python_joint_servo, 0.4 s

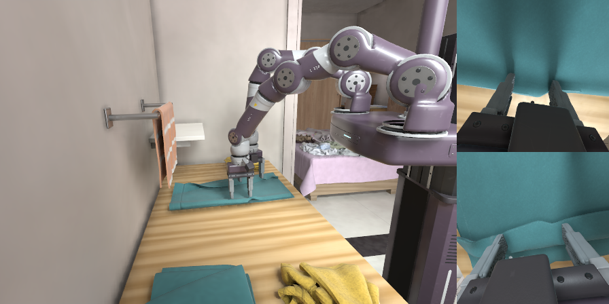R joints 9 60 14 97 -1 10 -124, 432 -252 815, -1 0 -100, 91 42 -1, 94. L joints -33 61 38 43 0 39 -41, 465 -75 814, -1 1 -100, -96 -26 1, 60. Torso joints 784. Base. Camera 405 776 1212, 12 -96 -26, -99 -11 -3
right.servo_j([0.165, 1.041, 0.249, 1.686, -0.014, 0.172, -2.158])
right.gripper.move(0.094)
left.servo_j([-0.581, 1.058, 0.667, 0.745, -0.007, 0.685, -0.719])
left.gripper.move(0.060)
torso.move(0.784)
base.move(0.000, 0.000, 0.000)

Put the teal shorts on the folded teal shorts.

right.servo_j([0.164, 1.051, 0.251, 1.678, -0.014, 0.168, -2.157])
left.servo_j([-0.578, 1.063, 0.673, 0.744, 0.004, 0.665, -0.730])
